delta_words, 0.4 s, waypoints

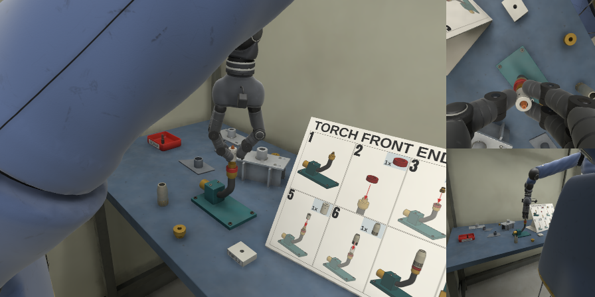R 33 316 699, -3 100 2, -100 -3 0, 6, tips 0 -16 177, 15 11 178, -15 15 179. Camera 495, 1 41 91, 100 -2 0

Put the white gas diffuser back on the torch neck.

R left 1 down 3 near 1 tipaway 0 close 6t500507497i500497499m500491497
